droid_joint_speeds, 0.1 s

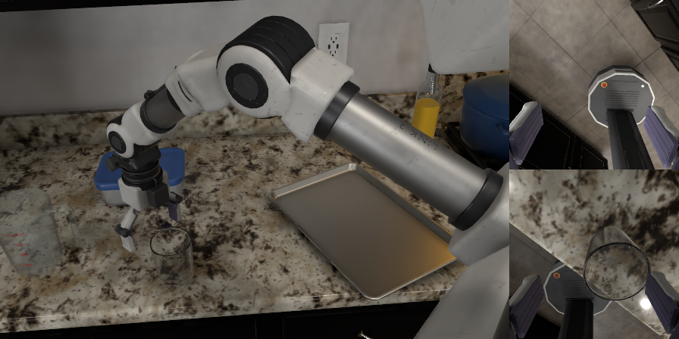R joints 121 -11 68 7 -51 5, 672 -148 123, 0 0 -100, 0 -100 0, 96. L joints 146 0 98 0 -48 0, 564 249 241, 0 0 -100, 0 -100 0, 96. Torso joints 755. Camera 68 229 733, 55 -61 -57, -75 -66 -3

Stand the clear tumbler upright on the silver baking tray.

[0.08, 0.11, 0.27, -0.04, 0.18, -0.09, 0.00, 0.00, 0.00, 0.00, 0.00, 0.00, 0.00, 0.00, 0.000]
